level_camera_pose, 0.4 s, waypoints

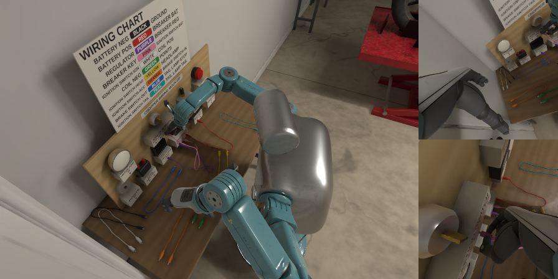R -262 898 753, -74 62 -26, 39 71 59, 1, tips 17 35 106, 18 58 108, 6 45 63. L -95 644 266, 0 100 0, 97 0 -25, 96, tips 15 12 123, 21 -106 124, 4 -106 125. Base. Camera 1927, -5 78 62, 100 6 0
R434724438426562474539571559001t500500500i500500500m500500500 L476661316500600500597500475096t500500500i500500500m500500500 B500500500

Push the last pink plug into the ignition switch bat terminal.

R432724439426562474539571559000t503520487i504481486 L476661317
